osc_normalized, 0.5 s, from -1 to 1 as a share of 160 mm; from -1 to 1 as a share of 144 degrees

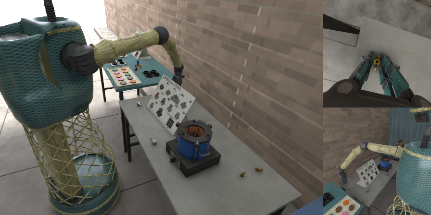R 928 -188 31, 0 0 -100, -39 -92 0, 24. Base. Camera -397 -1165 892, 63 55 -54, 67 -74 3

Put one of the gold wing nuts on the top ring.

[0.005, 0.003, -0.014, 0.000, 0.000, 0.000, 0.56, 0.000, 0.000, 0.000]
